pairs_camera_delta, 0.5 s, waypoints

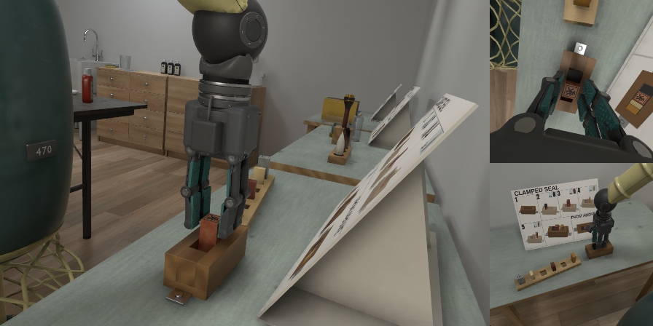R -40 68 473, -10 96 26, 92 19 -34, 36. Camera 274, 11 -96 -26

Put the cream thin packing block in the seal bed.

position x=+6 y=-30 z=+5 rotation rx=+0.1 ry=-0.2 rz=+0.0 grip=+8
